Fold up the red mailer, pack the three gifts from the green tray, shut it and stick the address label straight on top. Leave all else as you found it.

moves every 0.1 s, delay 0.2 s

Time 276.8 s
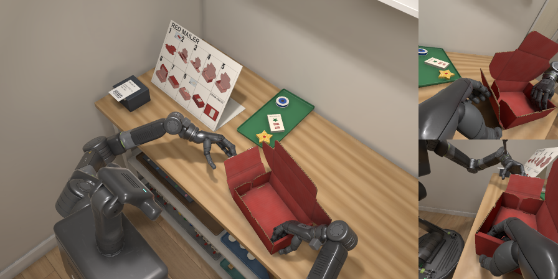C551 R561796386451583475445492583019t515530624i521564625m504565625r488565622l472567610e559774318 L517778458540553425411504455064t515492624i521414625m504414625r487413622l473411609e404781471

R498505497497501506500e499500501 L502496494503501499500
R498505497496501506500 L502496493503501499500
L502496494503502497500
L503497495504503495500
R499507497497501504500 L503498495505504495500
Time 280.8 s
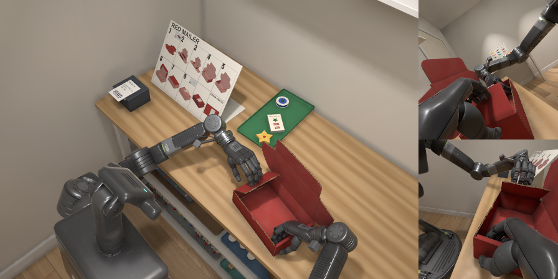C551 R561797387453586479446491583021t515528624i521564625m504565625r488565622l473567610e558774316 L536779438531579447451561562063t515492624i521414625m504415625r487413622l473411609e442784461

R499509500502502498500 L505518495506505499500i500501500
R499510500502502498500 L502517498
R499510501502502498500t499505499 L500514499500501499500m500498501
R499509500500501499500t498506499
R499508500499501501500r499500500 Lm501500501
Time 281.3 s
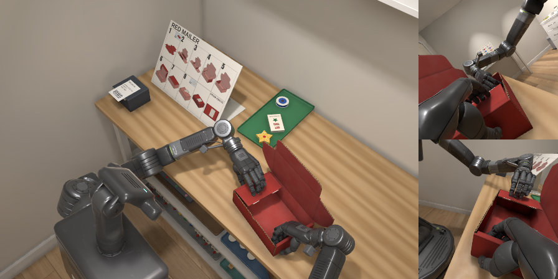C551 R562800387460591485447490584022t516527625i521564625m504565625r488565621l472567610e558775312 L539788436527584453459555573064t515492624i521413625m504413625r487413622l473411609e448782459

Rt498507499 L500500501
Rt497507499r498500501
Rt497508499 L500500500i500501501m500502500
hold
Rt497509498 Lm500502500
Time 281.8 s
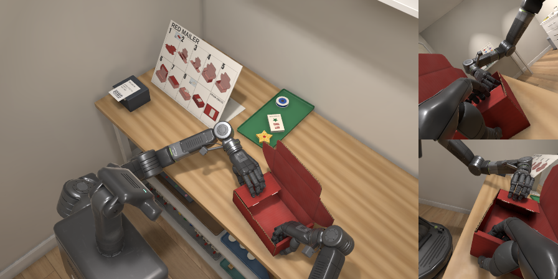C551 R562800388462591486447490584022t516527625i521564625m504565625r488565621l472567610e558775312 L539789435528583452459555572065t515493624i521413625m504412626r487413622l473411609e448783458

L500501499503499503500t500498501i500499500m500500499r500505500l500505500
L501503497510499507500t500491500i500503499m500502499
Rt497510497r498500502 L502505496515499510500i500503500r500504500e504483508
L502506495517499511500
Rt497511497 L502505496513498508500t500494499i500504500m500504500r500503500l499502500
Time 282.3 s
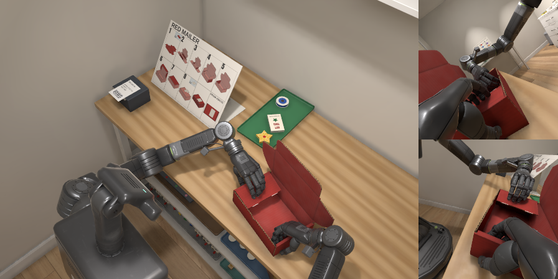C551 R562800388461591486447490584022t516527625i521564625m504565625r488565621l472567610e558775312 L539791435521590463454543578057t515487624i521415625m504414625r487418622l473416609e449780460

Rr498501501 L501503497507499504500i500505500r500504500l499503500
Rt497512497 Lt501495500
Rr499501501 Lt501494500i500504500m500503500r500503500l500502500
Li500504500r500501500l500502500
Rt497513496r499501502 L500501499500500500500t501494500
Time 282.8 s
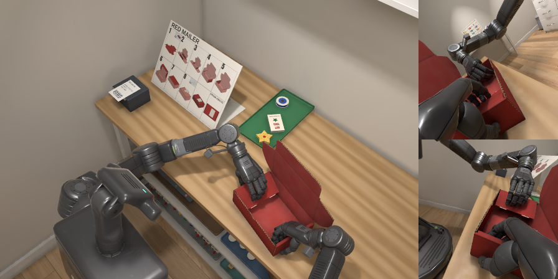C551 R562800388461591487447489584022t515527625i521564625m504565625r487564621l472567610e558776312 L539792435515596475450529582052t515484624i521418625m504417625r487421622l472419609e451776461

L500503499503500502500
Rt497514496r499502502 L500505499506500504500
L499506499508501505500r500501500
L499506500508501505500t501494499i500504499m500502500l500502500
Rt497514496 L499505500505500503500t501494499m500503500
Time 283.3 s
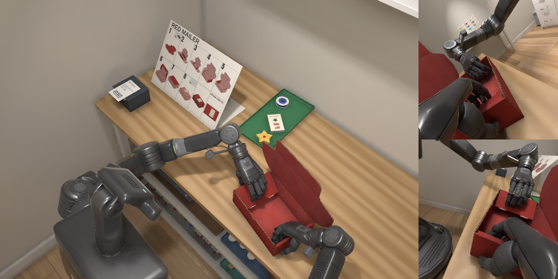C551 R562800388461591487447489584022t515527625i521564625m504565625r487565622l472567610e558775312 L539794435510598482449521584047t515482624i521420625m504419625r487421622l472421609e452774461

Rt497515496 L500502500502500501500i500504500r500501500l500503500
Lt500495500m500503500
Lt500494499i500504500r500501500
Rt497515496 Lt500492499i500505500m500503500r500502500l500501500
Rt497516496 Lt501490499i500506500l500502500
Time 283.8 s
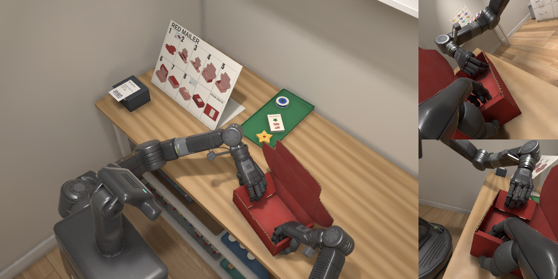C551 R562800388461591487447489584021t515528625i521564625m504565625r487565622l472567610e558775312 L539795435508599487449515585042t515480624i521423625m504422625r487422622l472424609e453773461

Lt501489499m500503500
Lt501487498i499506499m500503500r500502500l500502500
Rt497516495 Lt501486497i499507498m500504499l500502500
L500501498500500500500t501484496i500508498m500504499r500502499l500502500
Rt497517495 L499502499502500501500t501483496i500508499m500504499r500503499
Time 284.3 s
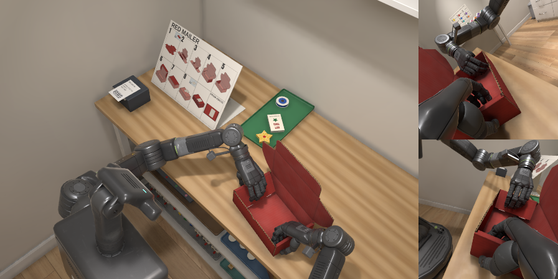C551 R562800388461591487447490584021t515528625i521564625m504565625r487565622l472567610e558775312 L539795435507599487449515585038t515478624i521425625m505424625r487425622l472426609e453773461

L498502500504500502500t501483496l500501500
L498503501505501503500t501483496i500507499m500503500l500501500
L498504501505501504500t502484496i500508498m500504499r500501500l500502500
Rt497517494 Lt502484496i500509498m500504499r500501500l500503500
Rt498518494 L499502499501500501500i500509498m500504499r500502500
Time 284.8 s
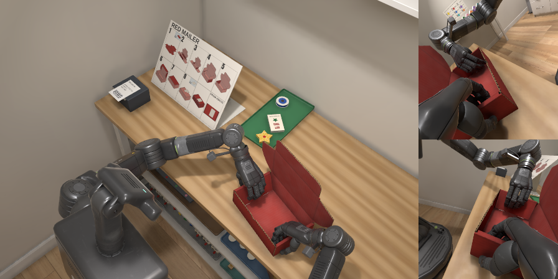C551 R562800387461591487447490584021t515528625i521564625m504565625r487565622l472567610e558775312 L538796437504600494448507585025t515470623i521430625m505429624r487428621l472428609e453772461

Lt502485496i500509498m500503500l500502500
Lt502484495i500510498m500504500l500502500
Rr499502501 Lt502483495r500502500
L500502498t503481494i499511497m500505499l500502500
Rt497518494 L500504498500501501500t503480493i499512497m500505499r500502500l500502500
L499506499501501501500t503478492i499513496m500506498r500502500l500502500
Rt497518494r499501502 L499507500502501501500t503477492i500514496m500506498r500502500
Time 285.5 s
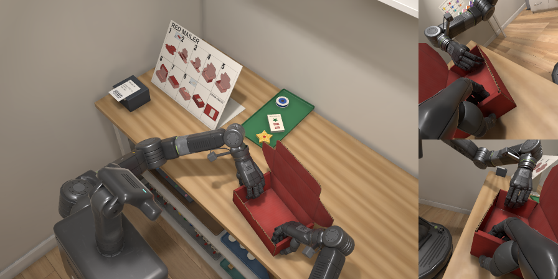C551 R562800387462591487446490584020t515529624i521564625m504565625r488565621l472567610e558775312 L537796437502600497448504585018t515467623i521434624m505433624r488431621l473432609e454770461

L499508500t503477491m500506498r500502500
L499508500501500501500t503476491i500514496m500506498r500502500
Rt498518494 Lt503475490i499515495m500507498r500502500
hold
Rt498519494r499500502 Lr500503500
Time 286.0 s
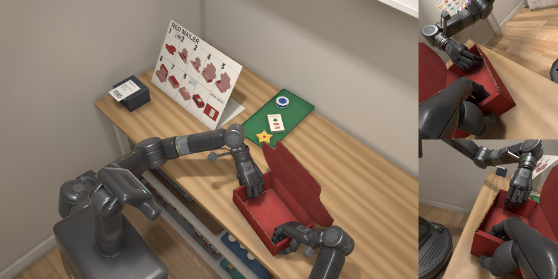C551 R562800387462591487446490584020t515529624i521564625m504565625r487566621l472567610e558775312 L537796438501600500448501586017t515466623i521434624m504434624r487434621l473434609e454770461

hold
hold
Lr500503499
hold
Rr499500501
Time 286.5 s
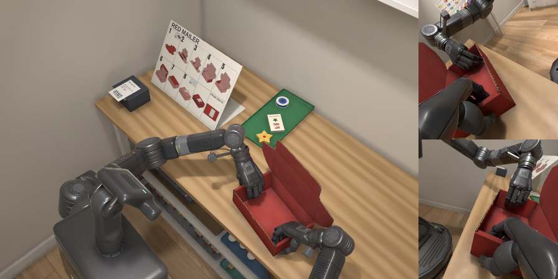C551 R562800387462591487447490584020t515529624i521564625m504565625r487565622l472567610e558775312 L537796438501600500448501586016t514466623i520435624m504435624r487435621l473434609e454770461

hold
hold
hold
hold
hold
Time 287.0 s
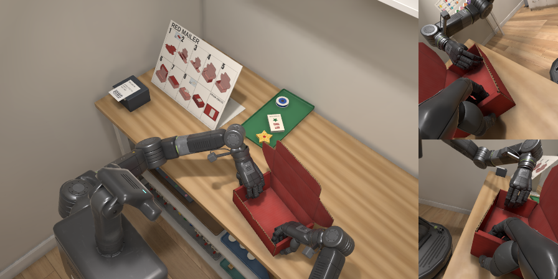C551 R562800387462591487447489584020t515529624i521564625m504565625r487565622l472567610e558775312 L537796438501600500449501586015t514465623i520436624m504435624r487435621l473434609e454770461

Rt498520494r499499501
hold
hold
hold
L500508500499500501500
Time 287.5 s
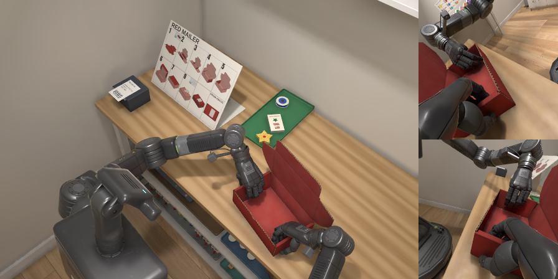C551 R562800387462591487447490584020t515529624i521564625m504565625r487565622l472567610e558775312 L537796438501600500449501586015t514465622i520436624m504435624r487435621l473434609e454770461

hold
Lt504477491i500513496m500507497r501503499
L499507500
L499506501498500500500
Rr500498501 L499505501
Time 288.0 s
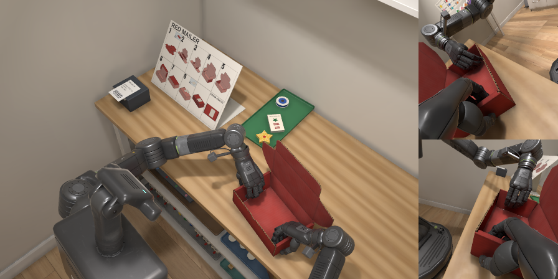C551 R562800387462591487446490584020t515529625i521564625m504565625r487566622l472567610e558775312 L537797438501600499449501586014t515465622i520436624m504436623r487436621l473434609e454770461

L499503501497500499500
L499502501497500499500
L499501501497500499500t503478491i500514496m500508497l500502500
hold
L500500499
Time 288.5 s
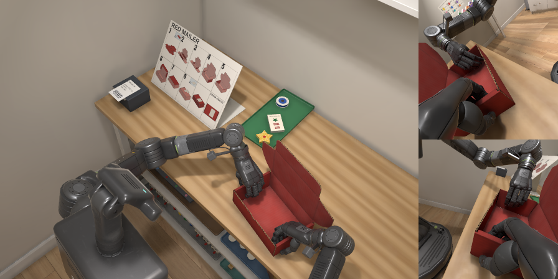C551 R562800387462591487446490584020t515529625i521564625m504565625r488565622l472567610e558775312 L537797438502600496448504586010t515462622i520437624m504437623r488437620l473434609e453771462

Lt502480492i500512496m501504500l500503500
hold
Lm500505499
Rr499498501 Lt503479491i499513495m500507498l500502500
hold
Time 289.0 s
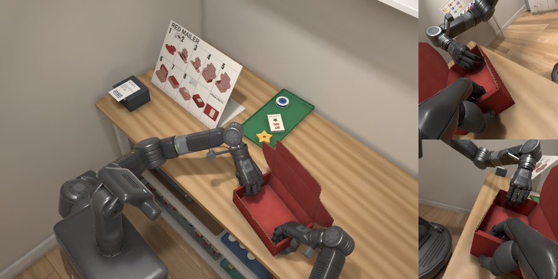C551 R562800387462591487447490584020t515529625i521564625m504565625r488565622l472567610e558775312 L537796439502600495448505585004t515460622i521441624m505440623r488438620l473438609e453771462

Lt503478491l500502500
hold
Lt502486495i499508497m500504498
Rr499497500 Lt500498499i500501500m500501500l500499500
L500501498t500501500i500499500m500499500r500499500
Lt500501500i500498500m500498500r500498500l500498500
Lt500501500i500498500m500497500r500497500l500497500
Lt500501499i500497500m500497500r500497500l500496500
Lt501510500i500492501m500492501r500492501l500489500
